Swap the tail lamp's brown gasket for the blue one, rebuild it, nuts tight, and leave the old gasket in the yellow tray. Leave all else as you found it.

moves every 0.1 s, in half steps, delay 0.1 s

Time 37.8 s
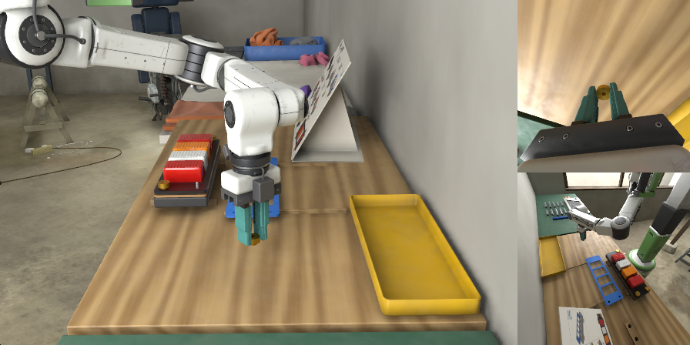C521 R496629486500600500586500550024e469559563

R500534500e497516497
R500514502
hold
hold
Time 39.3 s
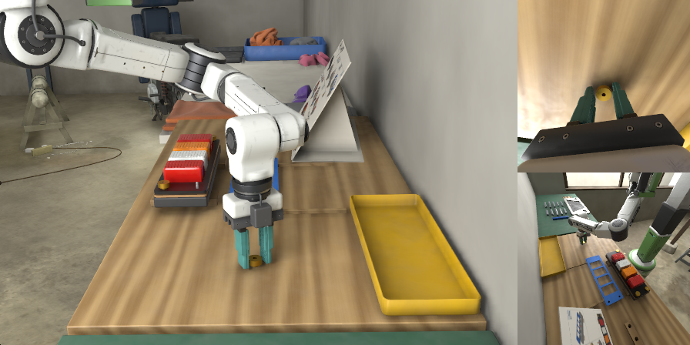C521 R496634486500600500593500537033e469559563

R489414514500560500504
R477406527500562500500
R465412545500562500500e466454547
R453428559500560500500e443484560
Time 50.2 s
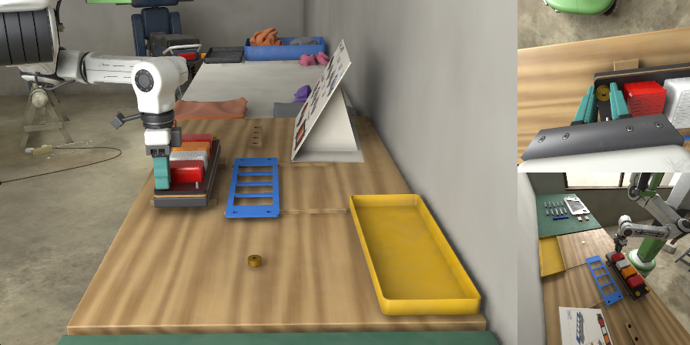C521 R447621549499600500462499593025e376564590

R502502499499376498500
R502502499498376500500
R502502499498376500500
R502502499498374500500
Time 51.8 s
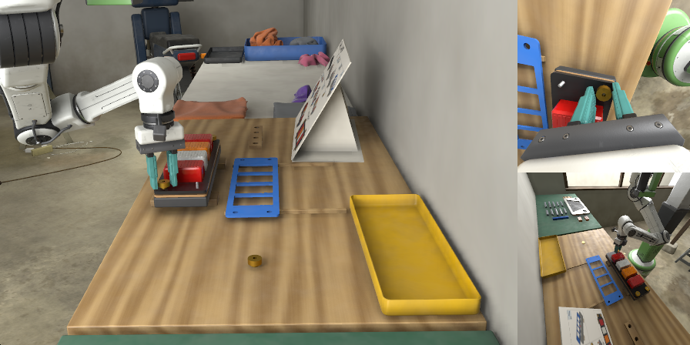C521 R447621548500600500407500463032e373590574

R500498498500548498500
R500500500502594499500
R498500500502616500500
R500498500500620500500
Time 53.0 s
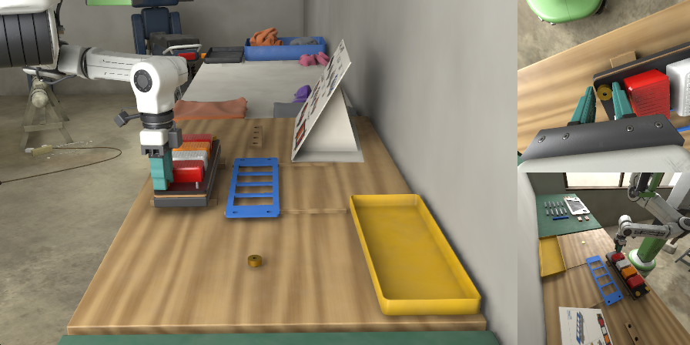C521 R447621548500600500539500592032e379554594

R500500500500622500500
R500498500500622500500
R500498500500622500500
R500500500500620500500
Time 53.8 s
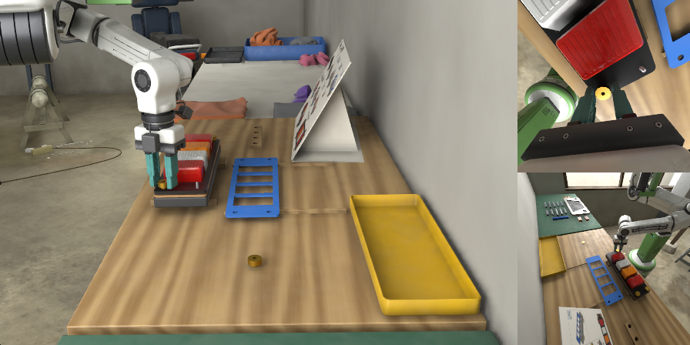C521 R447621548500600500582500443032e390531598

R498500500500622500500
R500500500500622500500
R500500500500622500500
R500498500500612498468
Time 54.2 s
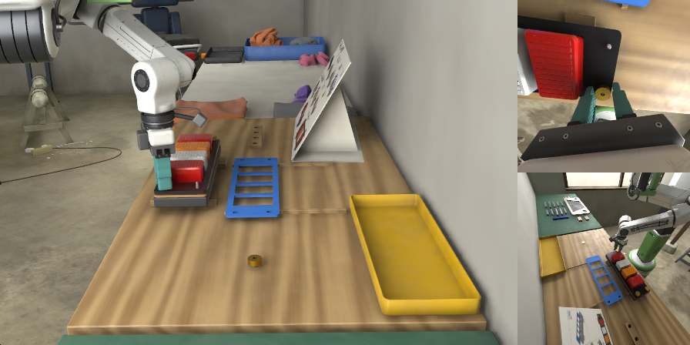C521 R447621548500600500507500400032e396521598

R500498500500572498500
R500500500500528500500
hold
hold
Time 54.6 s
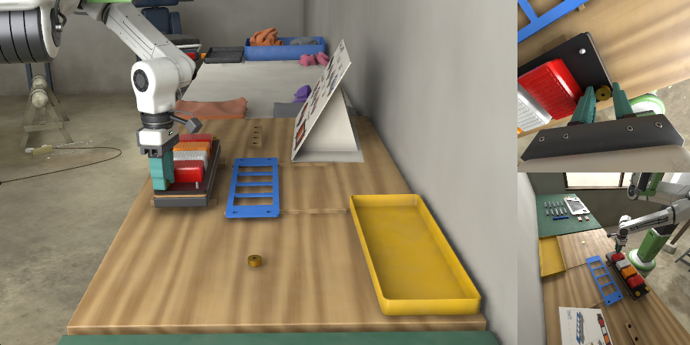C521 R447621548500600500475500403027e399518598

hold
R499498498
hold
R499498498498492500500
R499498498498450500500
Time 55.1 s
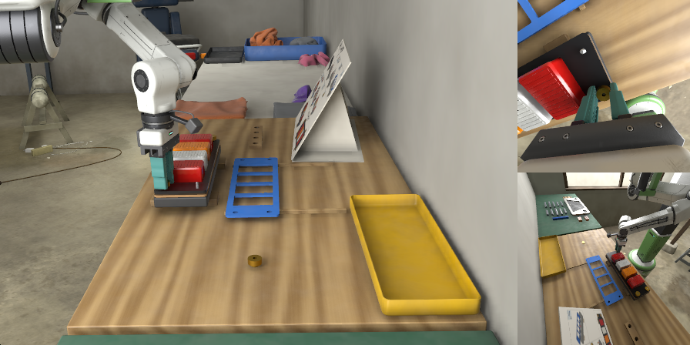C521 R447621549500600500475500403024e398518598

R499498498500404502500
R499498498500382502500
R499498498498378500500
R499498496498376500500
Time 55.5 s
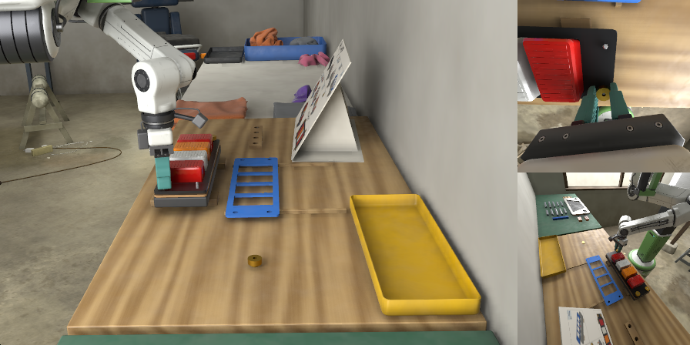C521 R447621549500600500550500414024e392526598

R499498496498376500500
R499498496498376500500
R499498496498376500500
R499498496498376501500
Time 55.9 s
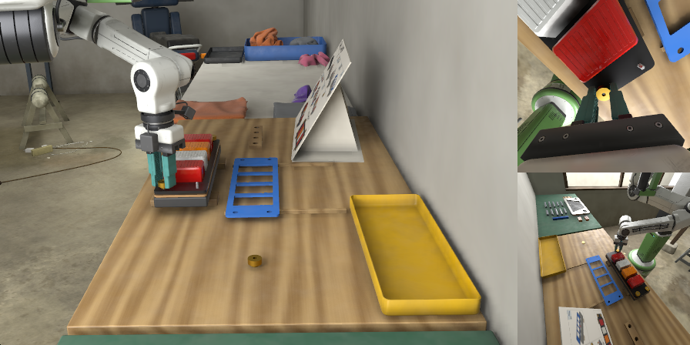C521 R447621549500600501599500485024e386536598

R499498496498376501500
R501500496498376500500
R501500496498378500500
R501500496498378500500e480556487
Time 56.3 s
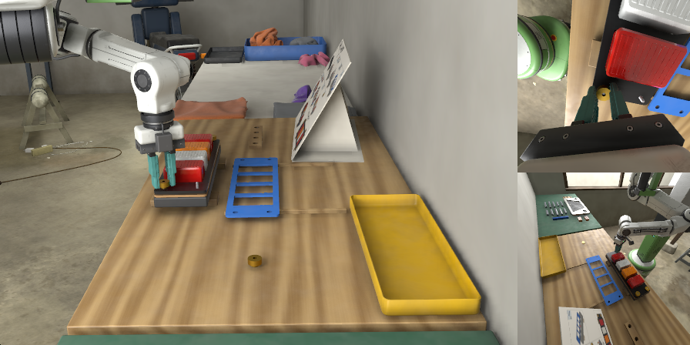C521 R447621549500600501581500559024e381548596

R501500496498376500500
R501500496498376500500
R501500496498376500500
R501500496498376500500
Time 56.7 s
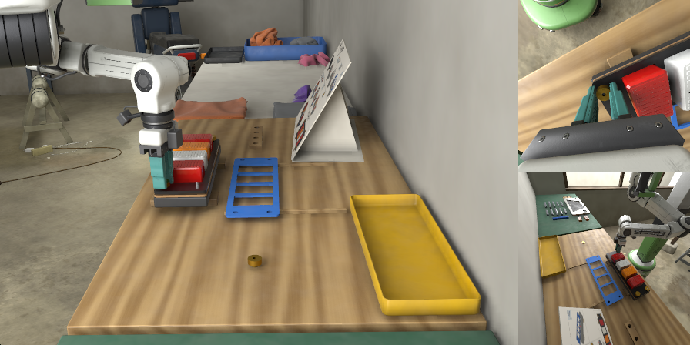C521 R447621549500600501494499600024e377560592

R501500496498376500500
R500500498498376500500
R500500498498376500500
R500500498498376500500
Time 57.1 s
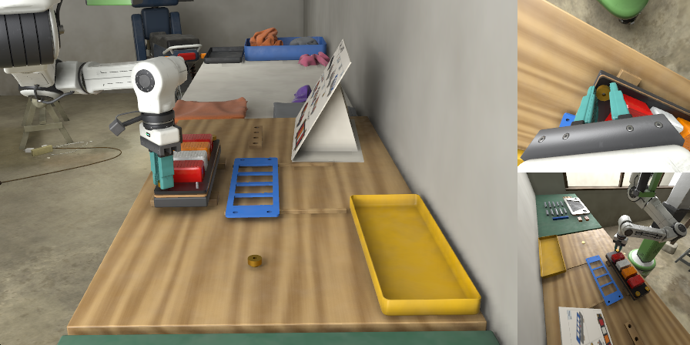C521 R447621548499600501419499558024e374574586

R500500498499376498500
R500500498498376500500e496566456
R500500498498386500515
R500500498500426500508
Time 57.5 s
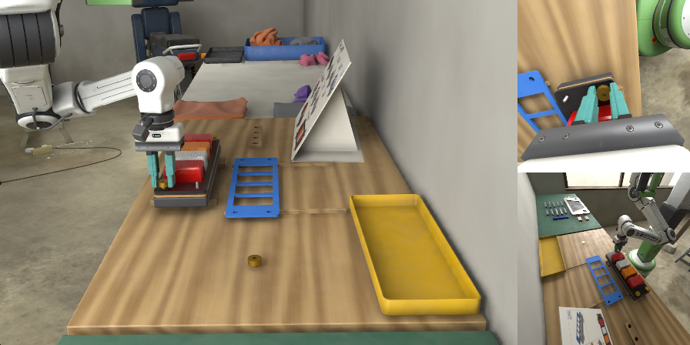C521 R447621548500600500401500485024e374587577

R500500498500470500500
hold
hold
hold
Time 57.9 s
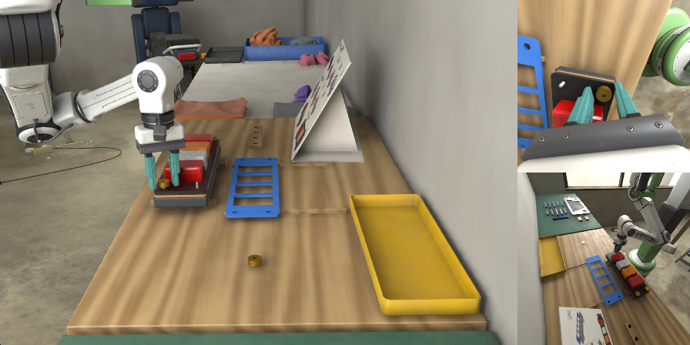C521 R447621548500600500407500463032e374590575

hold
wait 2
R500500500500550500500
R500498500500598498500
R498498500500620498500
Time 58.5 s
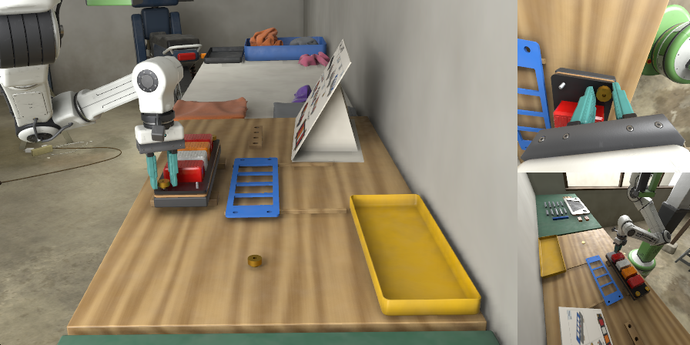C521 R447621548500600500401500486032e374584579

R498498500500622500500
R500498502500622500500e506426543
R500498500500620500500
R500498500500620500500
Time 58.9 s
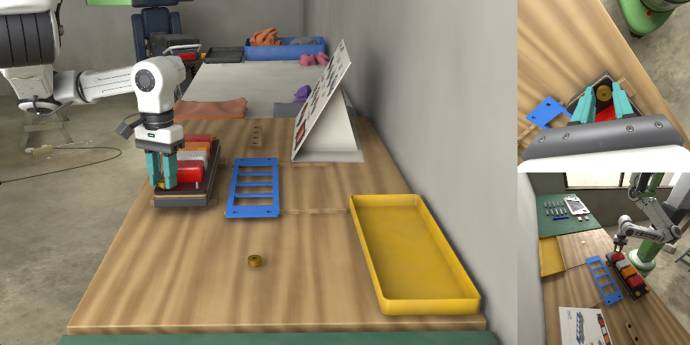C521 R447621548500600500434500576032e375569588

R500498500500622500500
R500498502500622500500
R500500500500622500500
R500500500500622500500
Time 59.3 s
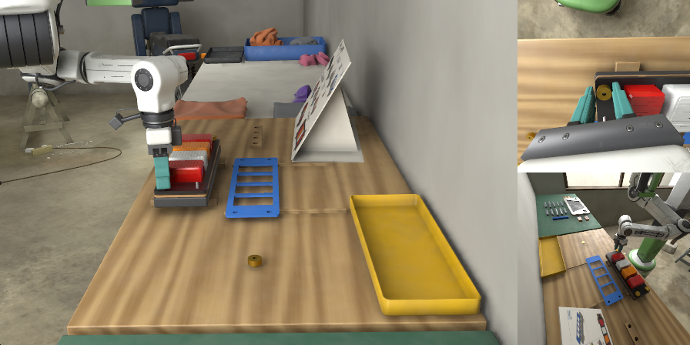C521 R447621549500600501507499600032e378556593

R500498500498622500500
R498498500500620500500
R500500500500620498500
R500500500500622498500
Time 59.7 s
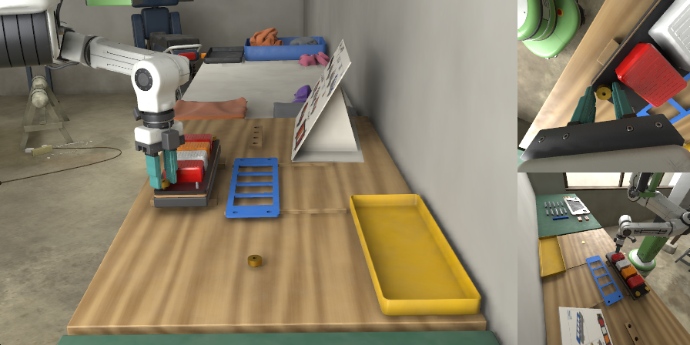C521 R447621548500600500582500558032e382545597

R500498500500622500500
R500498498500622500500e526442510
R500500500500622500500
R500500500500622500500
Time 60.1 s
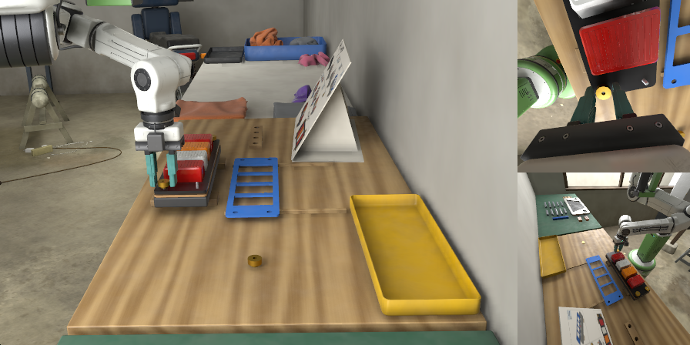C521 R447621548500600500593500462032e388533598

R500500500500620500500
R500498500498620500500
R498498500498622500500
R498500500500622498500
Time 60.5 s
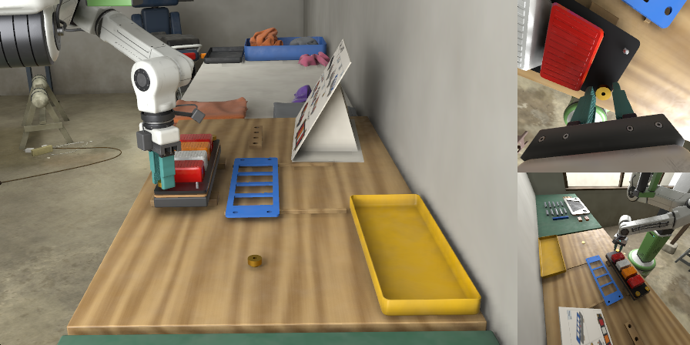C521 R447621548500600500540500408032e393524598

R500500500500614498468
R500498500500572500500
R500498500500528500500
hold
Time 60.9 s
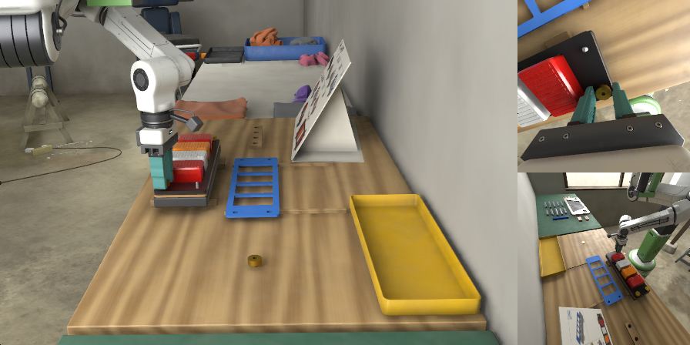C521 R447621549500600500475500403026e397518598

hold
hold
R499500498500492500500
R499500498500450500500
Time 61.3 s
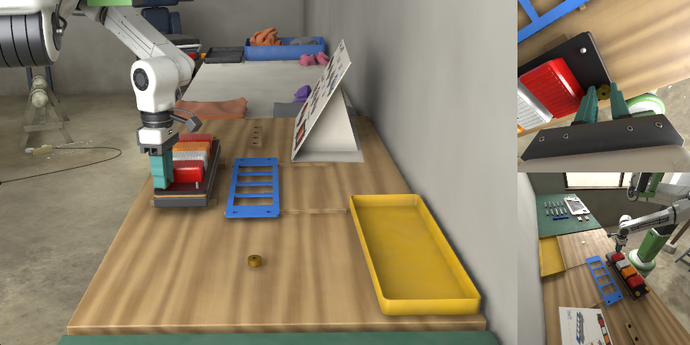C521 R447621549500600500475500403024e397518598

R499500498498404500500
R499500498498382501500
R499500498498378501500
R499500498498376501500
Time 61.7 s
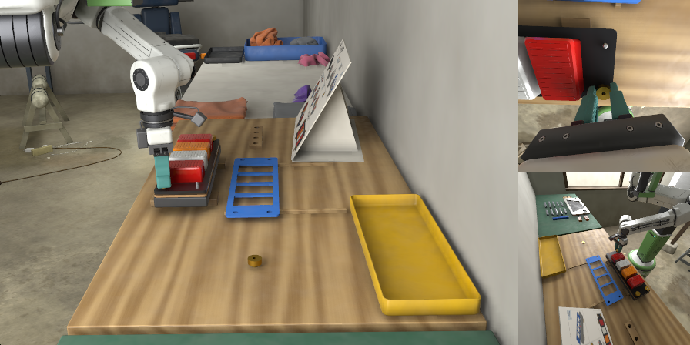C521 R447621549500600500541500409024e391526598

R499500498498376500500
R499500498498376500500
R499500498498376501500
R499500498498376501500
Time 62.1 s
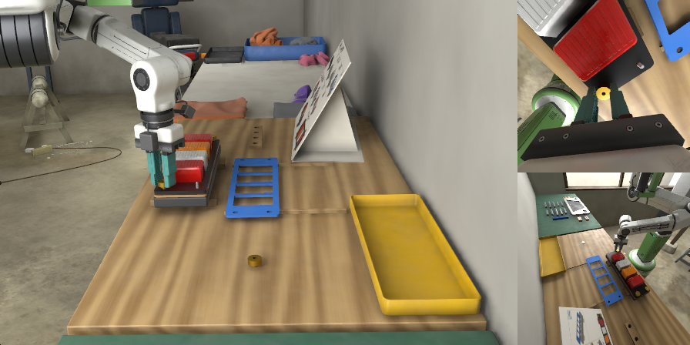C521 R447621549500600501597500474024e386536598

R499500498498376500500
R499500498500376500500
R499500498498376501500
R499500498498376500500
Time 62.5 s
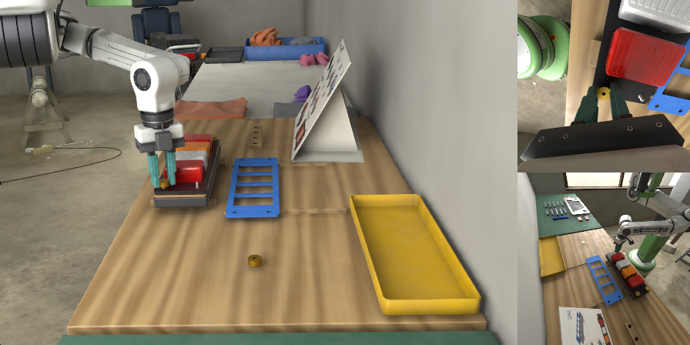C521 R447621549500600500574500568024e381547596

R499500498498376500500
R499502498498376501500
R499502498498376501500
R499502498498378501500
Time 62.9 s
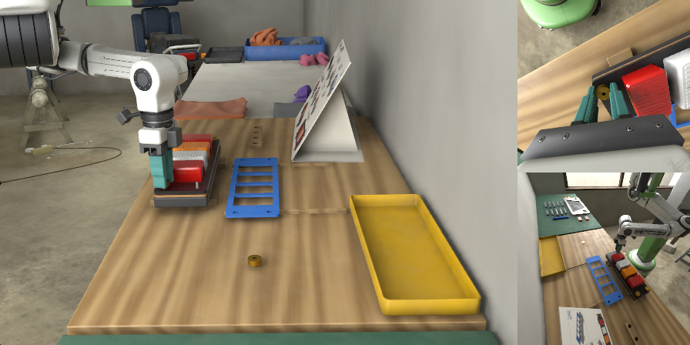C521 R447621549500600501494499600024e377560592

R499502498498378501500
R499502498498376501500
R499502498498376500500
R499502498498376500500e488564462
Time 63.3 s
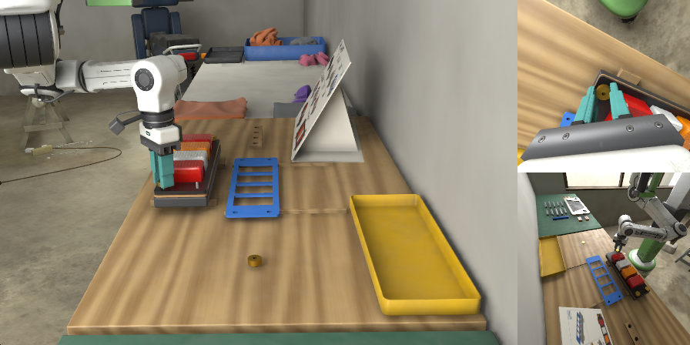C521 R447621549500600501426499567024e374573586

R499502498498376500500
R499502498498376500500
R499502498498384500514
R499502498498426500507
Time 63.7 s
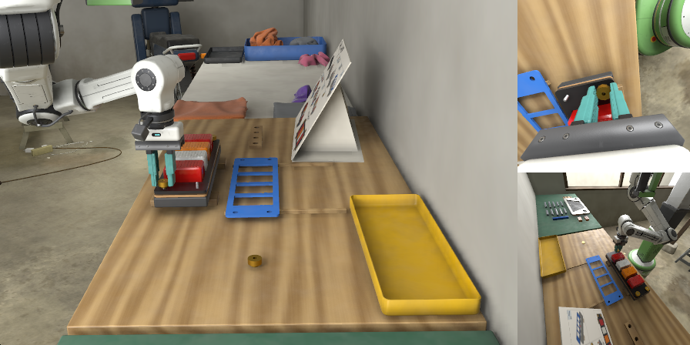C521 R447620549500600501401500485024e374587578

R499502498498470500500
hold
R500500500498506500500
R500498502500548500500e496466524
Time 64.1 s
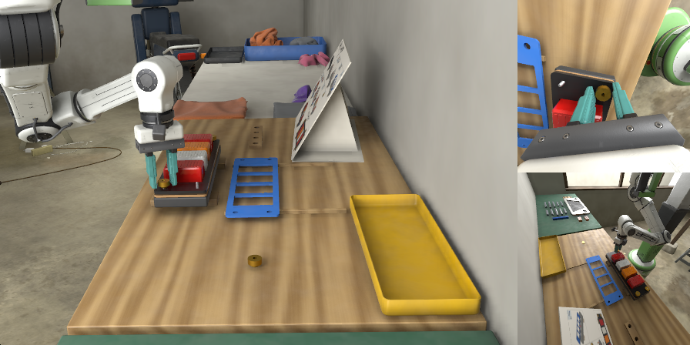C521 R447621548500600500406500465031e374589576

R500498502500594498500
R500500500500618500500
R500500498500622500500
R500498500500620500500
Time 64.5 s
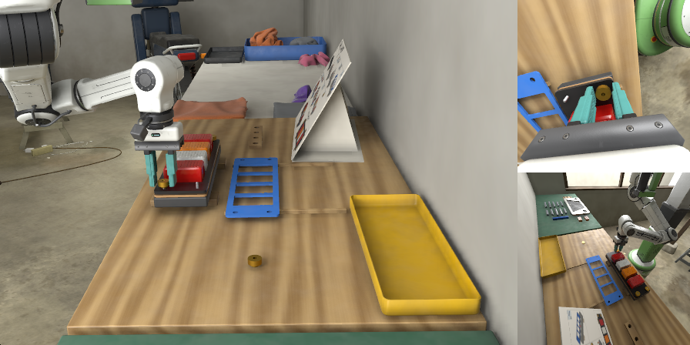C521 R447621548500600500405500530031e374576584

R500498500500620500500
R500500500500622500500
R500500500498622500500
R500498500498622500500e512434527
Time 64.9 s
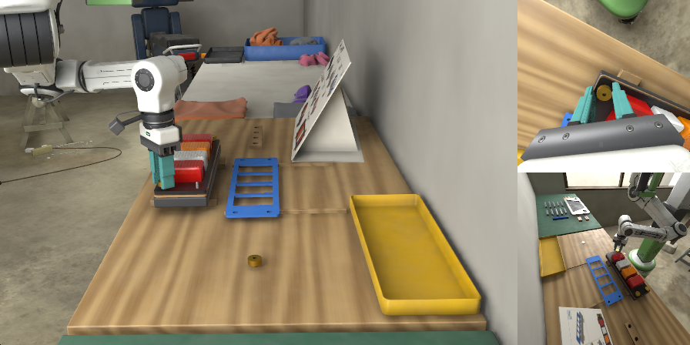C521 R447621548500600500473500596031e376563591

R500498500500622498500
R500498500500622498500
R500498500500620500500
R500500500500620500500
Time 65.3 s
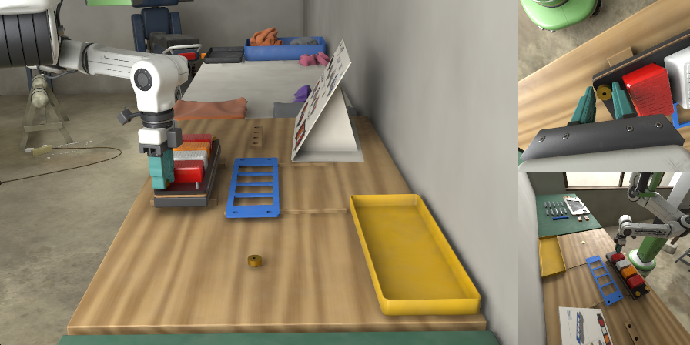C521 R447621548500600500549500587031e380550595

R500500500500622500500
R498500500500622498500
R500500500500622498500
R500498500500622500500
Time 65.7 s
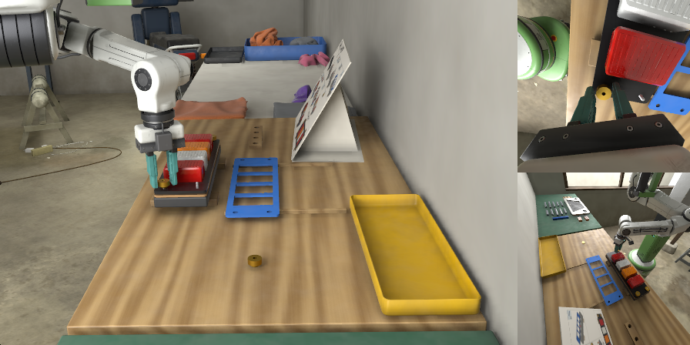C521 R447621548500600500600500506031e385539598

R500498500500622500500
R500500500500622500500
R498500500500620500500
R500498500500620500500
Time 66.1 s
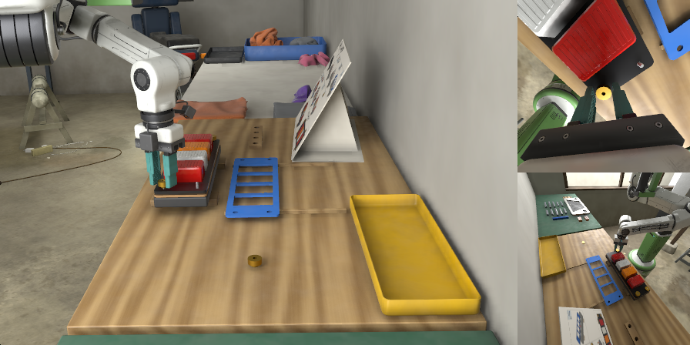C521 R447621548500600500575500434031e391529598

R500498500498622500500e530452497
R500500500498622500500
R500500500500614498468
R500500500500572498500
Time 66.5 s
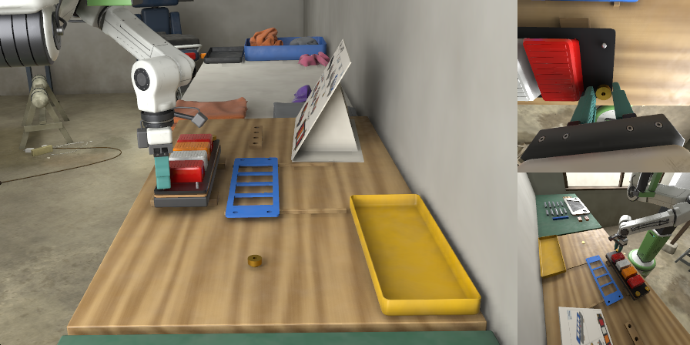C521 R447621548500600500487500401031e396519598

R500498500500528500500
hold
hold
hold
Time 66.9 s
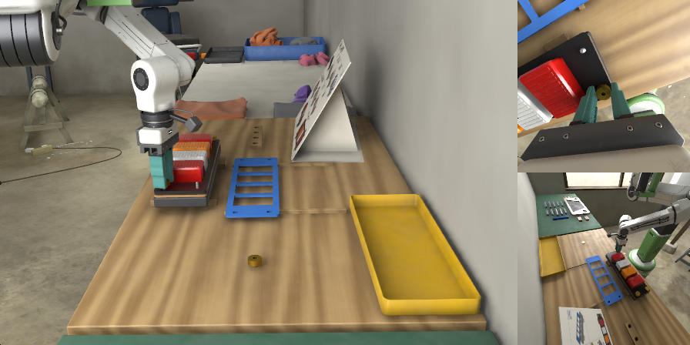C521 R447621549500600500475500403025e397518598

hold
hold
R499500498500450500500
R499500498500400500500
R499500498498380500500
